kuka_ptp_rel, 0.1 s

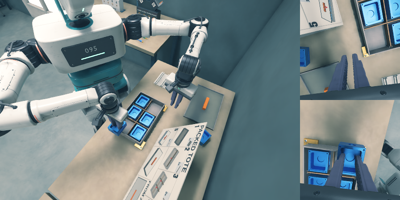R joints 98 18 -97 106 -84 84 -32, 380 -20 979, 0 -1 -100, -86 -50 0, 25. L joints 99 58 -91 109 97 -95 -16, 431 272 1029, 0 0 -100, -92 -39 0, 13. Torso joints 409. Base. Camera 694 -44 1629, -47 30 -83, 48 87 4

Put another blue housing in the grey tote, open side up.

R: PTP_REL {A1 -0.38, A2 -1.64, A3 -0.06, A4 -0.47, A5 -0.43, A6 -0.36, A7 0.76}
R: GRIP(29.9)
L: PTP_REL {A1 0.01, A2 -0.07, A3 0.00, A4 -0.01, A5 0.00, A6 -0.02, A7 0.06}
L: GRIP(13.4)
